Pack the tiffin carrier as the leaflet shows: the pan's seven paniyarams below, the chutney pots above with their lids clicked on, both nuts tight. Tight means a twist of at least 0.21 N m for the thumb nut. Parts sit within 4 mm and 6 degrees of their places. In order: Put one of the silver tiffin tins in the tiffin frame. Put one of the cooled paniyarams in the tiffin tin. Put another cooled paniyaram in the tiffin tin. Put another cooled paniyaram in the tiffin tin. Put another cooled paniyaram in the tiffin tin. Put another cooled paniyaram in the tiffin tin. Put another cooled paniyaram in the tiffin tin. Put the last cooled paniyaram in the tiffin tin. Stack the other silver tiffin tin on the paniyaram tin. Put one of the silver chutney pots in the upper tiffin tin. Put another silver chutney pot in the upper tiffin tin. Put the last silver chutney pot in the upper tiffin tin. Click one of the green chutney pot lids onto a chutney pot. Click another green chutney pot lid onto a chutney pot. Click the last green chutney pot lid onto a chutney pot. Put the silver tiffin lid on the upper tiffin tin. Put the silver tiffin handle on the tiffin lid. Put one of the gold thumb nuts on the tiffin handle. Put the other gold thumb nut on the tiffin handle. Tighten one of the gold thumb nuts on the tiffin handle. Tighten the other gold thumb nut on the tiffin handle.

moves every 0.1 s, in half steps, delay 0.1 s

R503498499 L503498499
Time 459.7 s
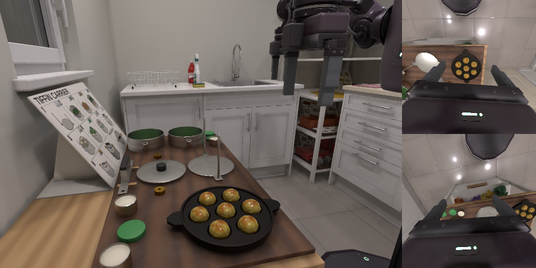C518 R569517446500600500511500401110e619429501 L547517351500600500511500401110e601441301

B502499499
B508497498
B517494496
B525492494
L495504502 B532489492
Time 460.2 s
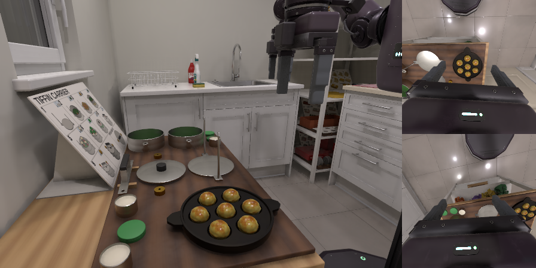C518 R565516448500600500510500401110e616429502 L543517353500600500510500401110e597441302

B538487490
B542485489
B545484488
B547483488
B547483488
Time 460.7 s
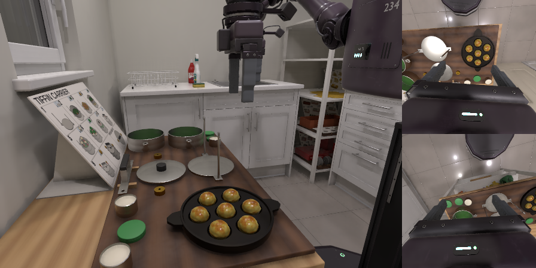C518 R546517457500600500506500400110e598429509 L520517362500600500507500400110e572441310

B546484488
B543485489
B539486490
B534488491
B528491493
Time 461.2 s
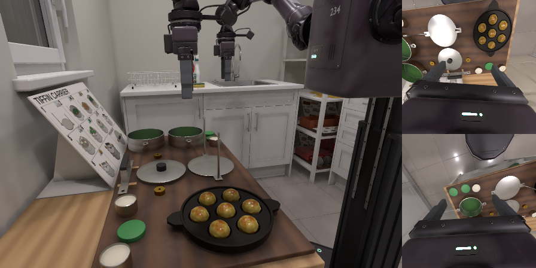C518 R521517469500600499502499400110e578429518 L491517377500600500502500400110e543441321

B520493495
B512496497
hold
hold
hold
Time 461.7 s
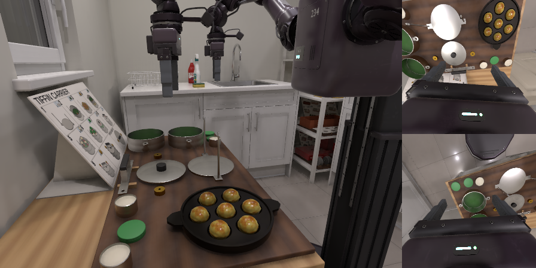C518 R515517473500600499500499400110e570429522 L483517381500600500501500400110e532441325

hold
hold
hold
hold
hold
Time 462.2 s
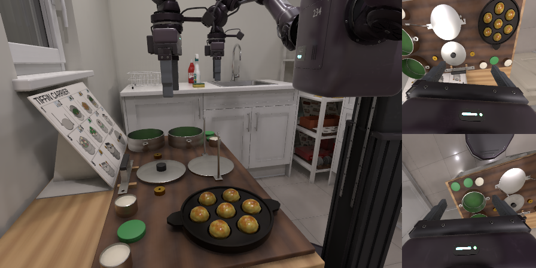C518 R515517473500600499500499400110e570429522 L483517380500600500501500400110e532441325

hold
R503498499
R499498502
R499498506499500502500
R499496511
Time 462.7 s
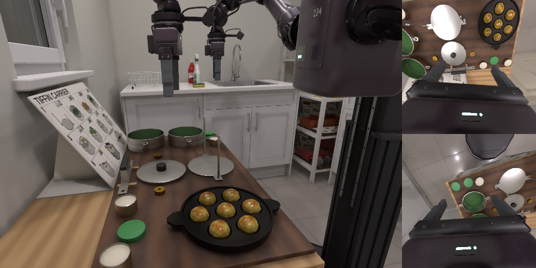C518 R515517473500600499500499400110e570429522 L483517380500600500501500400110e532441325

R500494513496498503500e512500504
R500492518496498503500e517502507
R498492521495498504500e518506509
R496492525495498504500e521508511
R496490529495498506500e523510512
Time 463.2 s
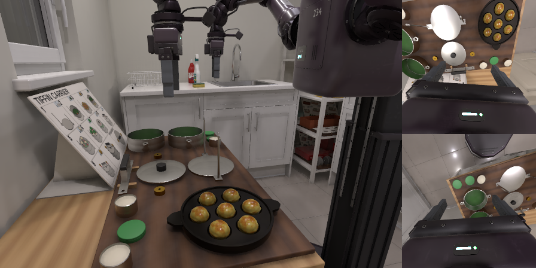C518 R513515478497600496502496400110e575431525 L483517380500600500501500400110e532441325

R498492530493496505500e527514516
R498492530492494507500e527516516
R500494531492494507500e529520517
R500496531491492509500e529524517
R499500529489490508500e528528519
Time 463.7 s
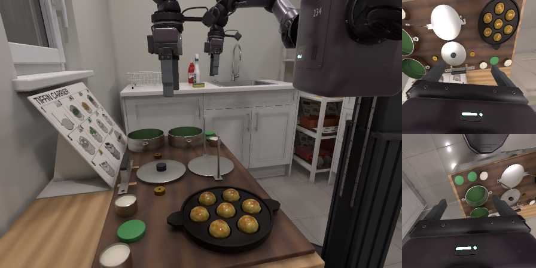C518 R512514487492599487507488401110e584436530 L483517380500600500501500400110e532441325

R500502527486488509500e527532518
R500506522486486509500e526536520
R501508516487484511500e524542519
R502512510487482511500e519546519
R500514504485478512500e512552520
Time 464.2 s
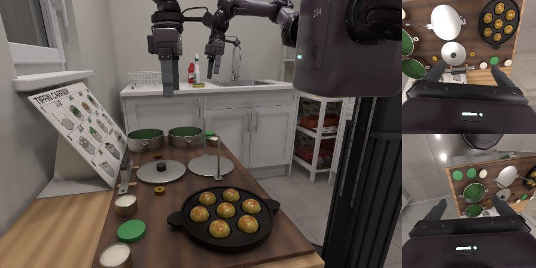C518 R511515493486596474521478405110e593446536 L483517381500600500501500400110e532441325

R497518496484474514500e507550517
R496522487485472515500e501554516
R495522479487470516500e492560516
R492522471486466518500e484564514
R490522463486462518500e474558511
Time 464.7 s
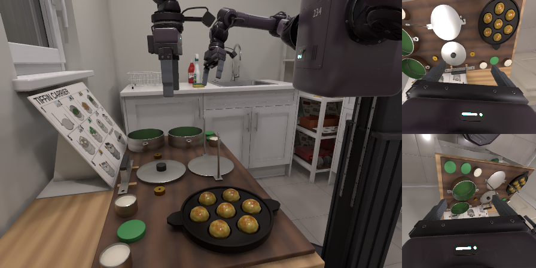C518 R509521491482587455550469420110e596461541 L483517381500600500501500400110e532441325

R489522456488460519500e466556509
R487520451492458520500e457552505
R487518446493456521500e453544503
R489518443493454521500e451540499
R490516441497452523500e445534498
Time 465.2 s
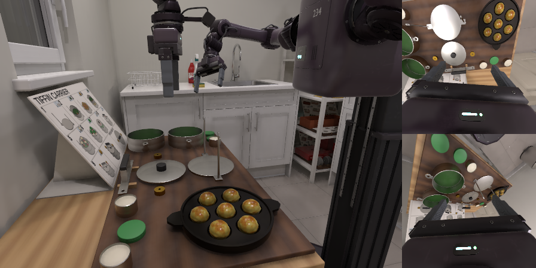C518 R505528478488579440583475450110e587474543 L483517380500600500501500400110e532441325

R489512443499452524500e442524495
R492512446501450525500e441510492
R494512450503450524500e439500491
R494512454508452524500e439492487
R495510461510452523500e439486482
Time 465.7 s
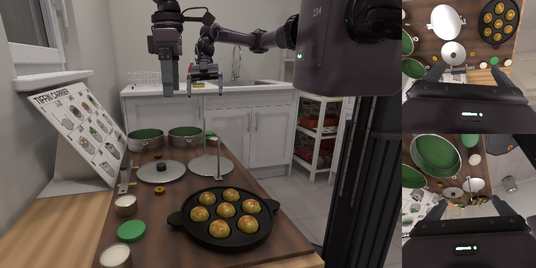C518 R503532464500578438600496495110e572479541 L483517380500600500501500400110e532441325

R498510470511452522500e442478481
R497510480513454523500e451468481
R495508488514456521500e453464478
R493508496517458520500e457458478
R492506507518460518500e463454476
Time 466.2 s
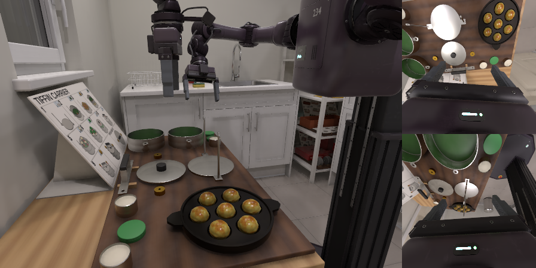C518 R501535458508586450591514539110e558472536 L483517381500600500501500400110e532441325

R490502515519462519500e470452475
R489500521520464517500e474452475
R488498528519468515500e479452476
R487496534520472513500e483452476
R487492538520474513500e488452476
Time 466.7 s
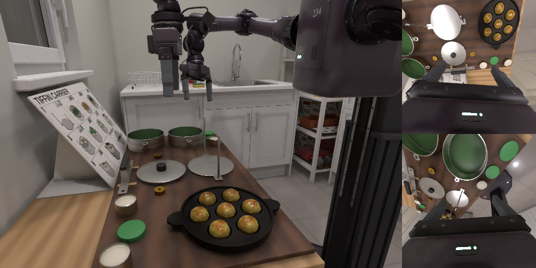C518 R497535464508595469569517570110e552459530 L483517380500600500501500400110e532441325

R487490538520476510500e491454478
R489486539518478509500e494458477
R489486539519482507500e498460478
R489484539517484507500e498462478
R491484536515486506500e500466482
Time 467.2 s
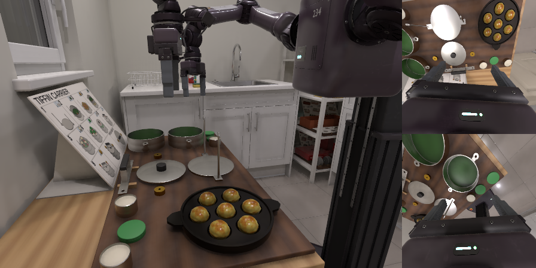C518 R493533474504599486553510584110e551447525 L483517380500600500501500400110e532441325

R492484532513490505500e501474485
R494486529512492504500e500478487
R497486523509492505500e499482488
R498488517507494504500e498486490
R501492512e497490489
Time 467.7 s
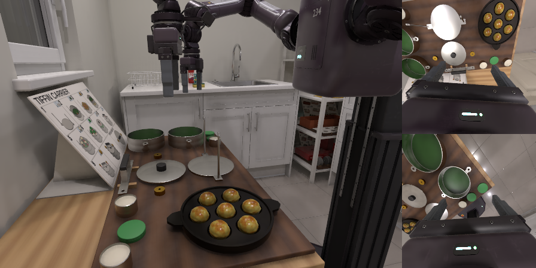C518 R491529484500600498543501590110e553440522 L483517380500600500501500400110e532441325

R500496504502498501500
R502498501
hold
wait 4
R504496497
R505496496
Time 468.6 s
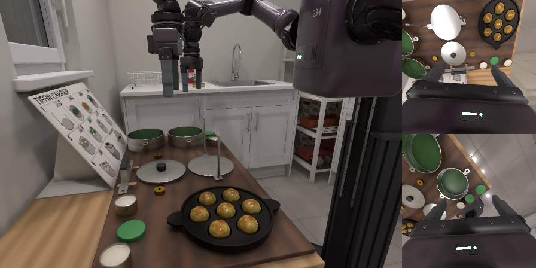C518 R490528485500600499542500591110e554439521 L483517380500600500501500400110e532441325

hold
hold
hold
R501494498 L505490496500504500500
R501492498502500501460 L506484492500510500460e510482503
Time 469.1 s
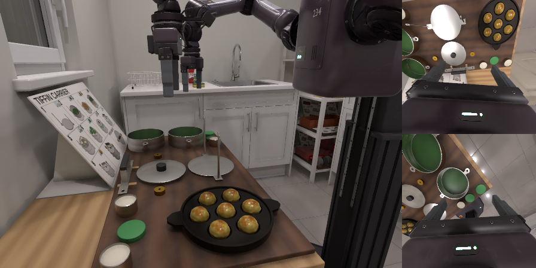C518 R490528485500600499542500591110e554439521 L483517380500600500500500400110e532441325

R504504497502500501460 L512498481500524500460e520474497
R504524497500500500460e485520503 L518520469500540500460e524474488
R502546496e478536509 L526542455500558500500e527484474
R502566496500500500460e472546510 L530558446500572500460e525502461
R502586496500500500460e469556508 L534566439500582500460e520522449
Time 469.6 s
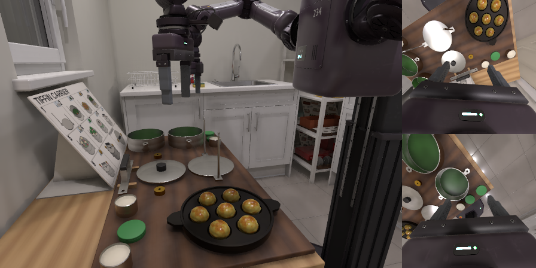C518 R490535484500600500542500591080e552442522 L488522373500600499463500407084e538435321

R500598496500500500460e468566510 L536566435500588500468
R502594496500502500472e469568507 L537568433500588500500
R504580497e478556504 L538568436502588501500e520544445
R503558499501500503500e486542502 L538568436500590500500e520560440
R503536499e490532502 L539568434500590500500e524562445
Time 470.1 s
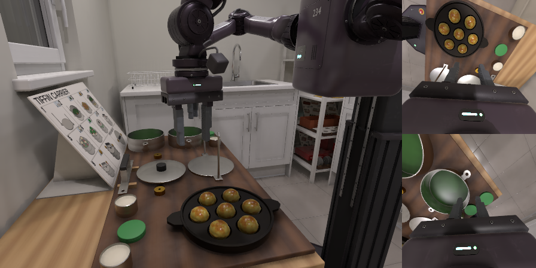C518 R490558484501600500542500591031e545459525 L496539357500600500410500457045e545443306

R503516499e495518502 L539568434500590500500e528562449
L538566436500586500500e531562453
L533560445500578500500e533560458
L527552453499568502500e529552470
L520536465499550502500e521540482
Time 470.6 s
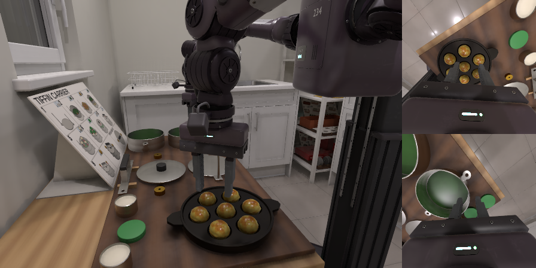C518 R490563484500600500542500591031e544463526 L506558340501600501407500536045e554460292

L514522478500532500500
L507510490500516500500
L504502497
hold
hold
hold
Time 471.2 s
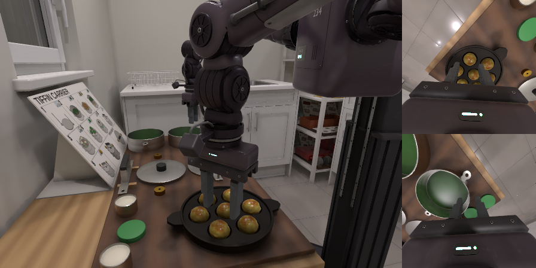C518 R490563484500600500542500591031e544463526 L509564334500600500420500560045e558466288

hold
R502498501
R501498503 L502496501
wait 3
R502514501
R501528503
